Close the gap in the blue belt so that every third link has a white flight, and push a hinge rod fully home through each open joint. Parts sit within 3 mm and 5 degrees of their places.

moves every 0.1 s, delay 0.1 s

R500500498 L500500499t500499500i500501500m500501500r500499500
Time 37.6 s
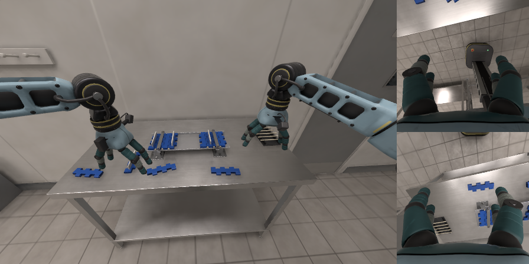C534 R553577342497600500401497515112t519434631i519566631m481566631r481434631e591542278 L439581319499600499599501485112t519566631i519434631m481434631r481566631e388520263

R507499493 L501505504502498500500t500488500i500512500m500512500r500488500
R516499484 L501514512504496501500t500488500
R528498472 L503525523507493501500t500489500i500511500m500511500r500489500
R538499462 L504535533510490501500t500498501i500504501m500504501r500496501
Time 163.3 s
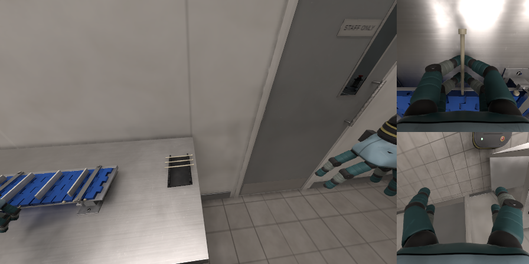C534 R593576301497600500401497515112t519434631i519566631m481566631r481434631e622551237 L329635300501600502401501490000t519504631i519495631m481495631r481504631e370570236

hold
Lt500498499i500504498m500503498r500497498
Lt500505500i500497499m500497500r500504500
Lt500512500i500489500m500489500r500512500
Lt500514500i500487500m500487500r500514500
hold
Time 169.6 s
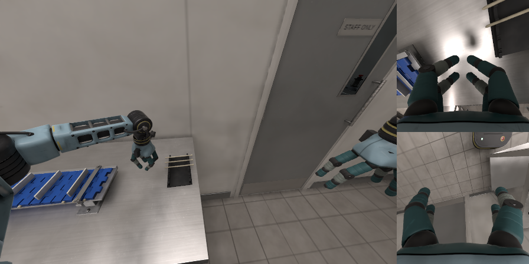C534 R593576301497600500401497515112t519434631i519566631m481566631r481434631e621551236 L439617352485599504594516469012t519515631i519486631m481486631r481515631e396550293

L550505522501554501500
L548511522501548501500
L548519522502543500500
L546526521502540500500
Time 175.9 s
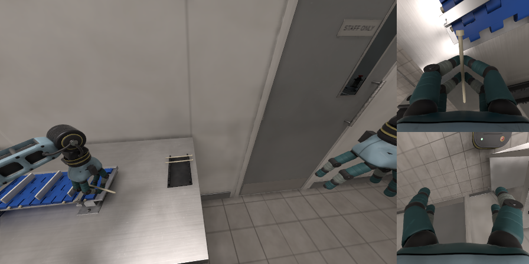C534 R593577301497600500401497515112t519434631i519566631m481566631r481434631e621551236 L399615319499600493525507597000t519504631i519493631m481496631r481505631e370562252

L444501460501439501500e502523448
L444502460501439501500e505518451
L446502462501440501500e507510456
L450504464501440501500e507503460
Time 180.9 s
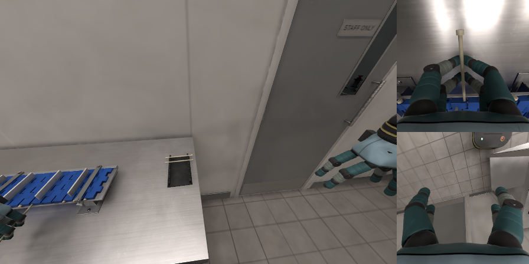C534 R593576301497600500401497515112t519434631i519566631m481566631r481434631e621551237 L339635296501600501400501495000t519504631i519493631m481496631r481505631e371571226

L499499511
L499499511
L499500511
L500500510
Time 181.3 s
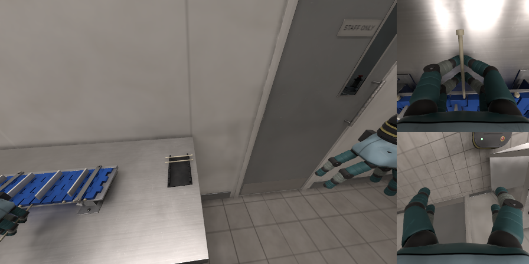C534 R593576301497600500401497515112t519434631i519566631m481566631r481434631e621551237 L339635299501600501400501495000t519504631i519493631m481496631r481505631e371571230

L500499507
hold
hold
hold
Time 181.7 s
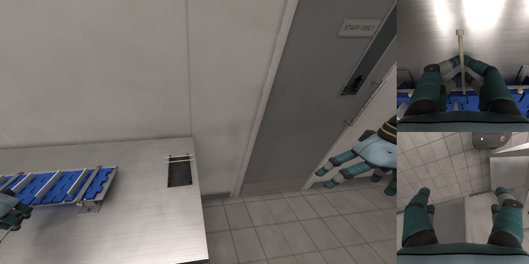C534 R593576301497600500401497515112t519434631i519566631m481566631r481434631e622551237 L338635302501600501400501495000t519503630i519494630m481496631r481505631e370570232

hold
Lt500499499i500503499m500504498r500496498
Lt500506500i500497500m500496499r500503499
Lt500513501i500490501m500488500r500511500
Lt500514501i500488501m500486500r500513500
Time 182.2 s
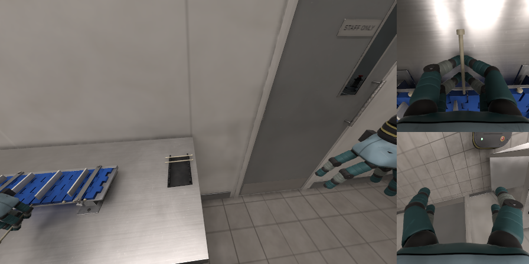C534 R593576301497600500401497515112t519434631i519566631m481566631r481434631e621551237 L338635302501600501400501495000t519507630i519492630m481494630r481507631e370570232

hold
hold
hold
hold
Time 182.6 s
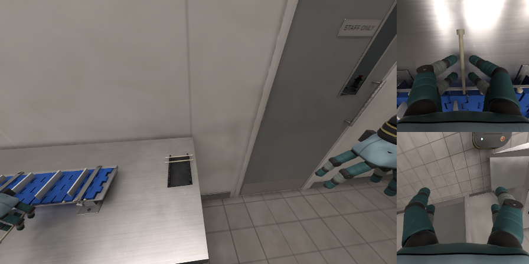C534 R593576301497600500401497515112t519434631i519566631m481566631r481434631e621551237 L338635302501600501400501495021t519519631i519482631m481482631r481519631e370570232

L501499491
L502499478
L504499462e509510464
L506499448e514511453
L507499443e517510450
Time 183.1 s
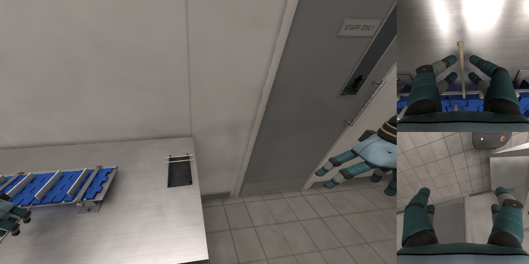C534 R593576301497600500401497515112t519434631i519566631m481566631r481434631e622551236 L339635296501600501400501495021t519519631i519481631m481481631r481519631e371571226

L509499446e519506453
L512496460
L517491480
L515491500
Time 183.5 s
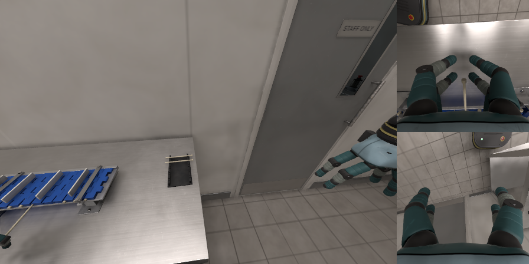C534 R593577301497600500401497515112t519434631i519566631m481566631r481434631e621551237 L342635279501600502400501495021t519519631i519481631m481481631r481519631e377574211

L509493517
L501497531
L497500540e485498535
L495499546e484498542
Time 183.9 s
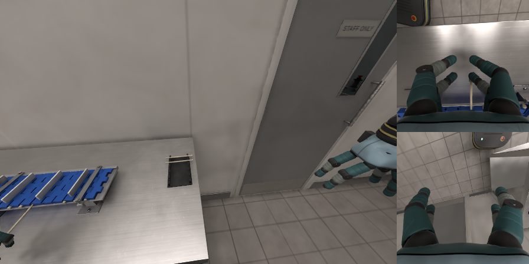C534 R593577301497600500401497515112t519434631i519566631m481566631r481434631e621552237 L345633282501600501400501495021t519519631i519481631m481481631r481519631e376573213

L495498548e486496544
L495496546
L497497541
L497498533
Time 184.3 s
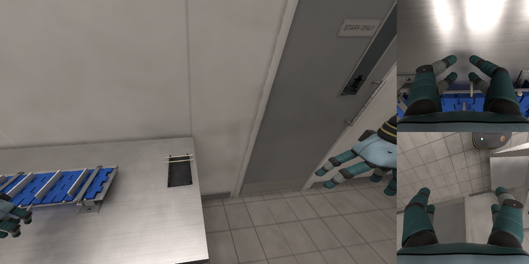C534 R594576301497600500401497515112t519434631i519566631m481566631r481434631e622551237 L343632298502600501400502495021t519519631i519481631m481481631r481519631e371571227

L499499524
L499499516
hold
hold
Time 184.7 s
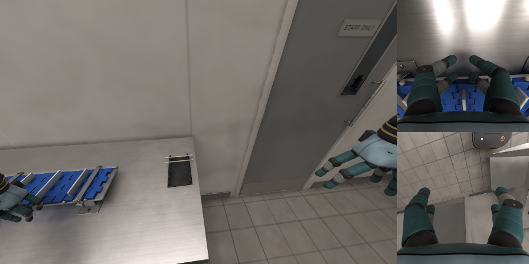C534 R593576301497600500401497515112t519434631i519566631m481566631r481434631e621551236 L342632308501600501400501495021t519519631i519481631m481481631r481519631e370568236

hold
hold
hold
L502493492t500498500i500504499m500502500r500497500
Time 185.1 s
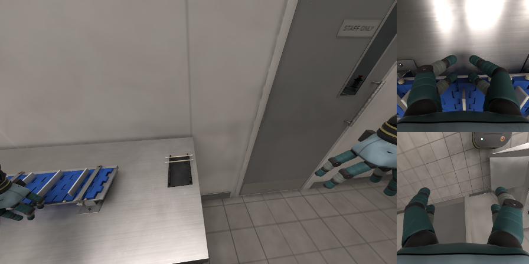C534 R594576301497600500401497515112t519434631i519566631m481566631r481434631e621551237 L342632309501600501400501495021t519519631i519481631m481481631r481519631e370568238

L505486485501502500500t500496499i500507498m500505499r500494499
L512480487500510499500t500496499i500507498m500506499r500494498
L520477495500519499500t500496498i500506498r500495498e501504492
L531472508499529498500t500497499i500504499m500504499r500496499
